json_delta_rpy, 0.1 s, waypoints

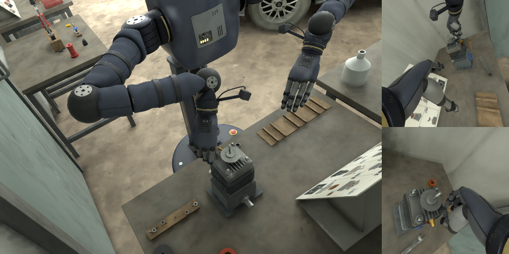R 453 -236 209, 0 0 -100, 71 -71 0, 2, tips 17 35 106, 19 59 108, 7 45 71, -10 41 64, -21 41 57. L 440 75 248, 3 -19 -98, -47 87 -18, 96, tips 15 14 122, 21 -109 123, 4 -109 124, -13 -109 121, -28 -107 100. Base. Camera 896 -456 894, -63 25 -74, 52 84 -16

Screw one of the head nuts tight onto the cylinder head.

{"right": {"position": {"x": 0.1, "y": 0.1, "z": -0.3}, "rotation": {"roll": 0.3, "pitch": -0.2, "yaw": 0.0}, "grip": 0.06, "thumb": {"thumb_x": 1.8, "thumb_y": -2.5, "thumb_z": -0.4}, "index": {"index_x": -1.0, "index_y": 4.7, "index_z": -0.2}, "middle": {"middle_x": 0.0, "middle_y": 0.0, "middle_z": -1.3}, "ring": {"ring_x": 0.0, "ring_y": 0.0, "ring_z": 0.2}, "little": {"little_x": -0.2, "little_y": 0.0, "little_z": -0.5}}, "left": {"position": {"x": 0.0, "y": 0.5, "z": -0.3}, "rotation": {"roll": 0.2, "pitch": 0.1, "yaw": 0.2}, "thumb": {"thumb_x": 0.0, "thumb_y": 0.1, "thumb_z": 0.0}, "index": {"index_x": 0.0, "index_y": 0.1, "index_z": 0.0}, "ring": {"ring_x": 0.0, "ring_y": -0.2, "ring_z": -0.1}, "little": {"little_x": -0.2, "little_y": -1.2, "little_z": -0.3}}, "base": {"forward": -0.5, "left": 0.0, "turn_left": 0.0}}
